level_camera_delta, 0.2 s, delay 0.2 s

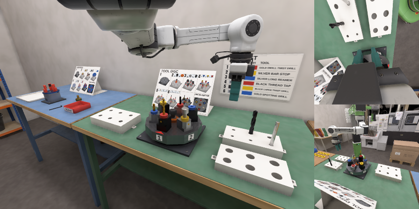R 283 177 517, 0 100 0, -52 0 -85, 28. Base. Camera 415, -1 36 93, 100 4 0

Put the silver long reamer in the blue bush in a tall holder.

R597529479501500500500 B500500500
